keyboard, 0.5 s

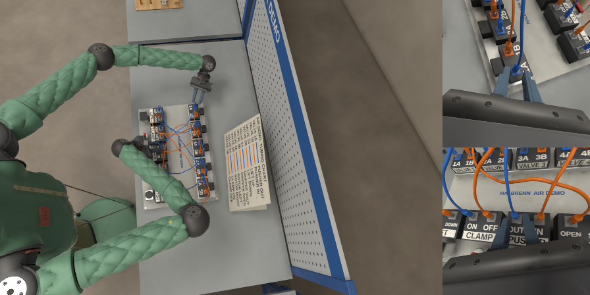R -242 1362 455, 65 70 29, 40 0 -92, 24. L -54 1362 721, -27 70 -66, -93 -1 37, 24. Base. Camera 2295, 6 95 32, 100 -6 0

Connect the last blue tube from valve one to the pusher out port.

R> a55 r88 s21 k3 j7 L> d27 r87 w52 i7 l3
